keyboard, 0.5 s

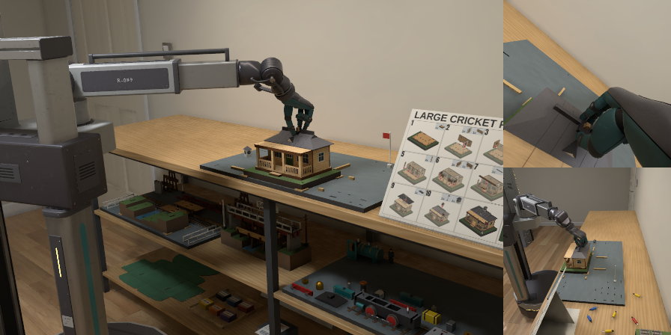R 129 390 1798, 1 100 -1, 78 0 63, 19, tips 15 30 122, 24 62 123, 6 64 122, -8 29 64, -17 31 56. Base. Camera 550, -1 27 96, 100 5 0

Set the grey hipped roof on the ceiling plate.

> z14 thumb -1 -12 1 index 1 11 0 middle 0 8 0 ring 0 0 4 little -1 0 2
